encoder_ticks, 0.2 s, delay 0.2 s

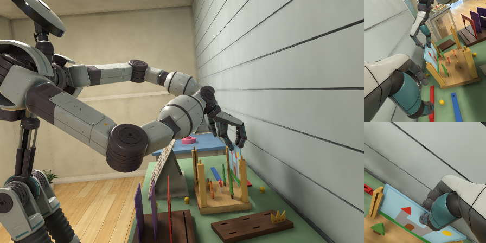R joints 67 20 -55 90 24 -81 48, 815 6 987, 5 0 -100, 100 5 5, 0, tips 22 47 153, 30 67 154, 5 66 154. L joints 113 47 -125 72 -23 47 97, 795 296 1004, 4 -13 -99, -30 94 -14, 44, tips 21 -25 153, 29 -90 154, 6 -90 154. Torso joints 536. Base. Camera 555 -1224 1252, 4 99 -11, 100 -5 -9
2816,2275,1427,3074,2318,1127,2593,0,22,47,153,30,67,154,5,66,154,3337,2582,622,2862,1782,2586,3156,44,21,-25,153,29,-90,154,6,-90,154,536,0,0,2048

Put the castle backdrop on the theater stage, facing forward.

2815,2277,1417,3069,2317,1138,2601,0,24,59,150,30,60,152,6,62,152,3338,2582,622,2862,1782,2586,3156,44,21,-25,153,29,-89,154,6,-90,154,536,0,0,2048
